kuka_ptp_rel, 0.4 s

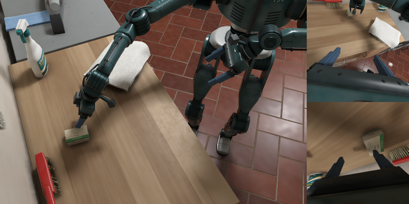R joints 75 41 -77 39 54 -70 68, 632 -537 65, 22 -42 -88, 90 43 2, 88. L joints 112 23 -101 109 -84 38 -162, 423 -100 266, 21 -67 -71, -95 -31 0, 101. Torso joints 451. Camera 1099 -91 940, -57 -18 -80, -32 95 2

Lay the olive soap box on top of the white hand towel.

R: PTP_REL {A1 -0.40, A2 -4.19, A3 -1.23, A4 -2.72, A5 -4.35, A6 7.31, A7 -4.12}
L: PTP_REL {A1 0.04, A2 -0.02, A3 -0.01, A4 0.04, A5 -0.05, A6 0.00, A7 0.09}
